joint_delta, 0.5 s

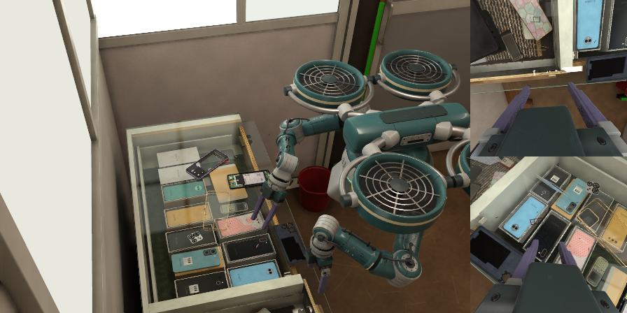R joints 69 21 -71 100 51 -80 42, 428 3 35, 45 27 -85, 51 -86 0, 42. L joints 73 61 -58 105 86 -109 41, 330 278 77, 0 0 -100, 0 -100 0, 80. Torso joints 520. Camera 737 997 1305, -16 -71 -68, -98 22 0

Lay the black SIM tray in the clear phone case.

R516476510454522533435500
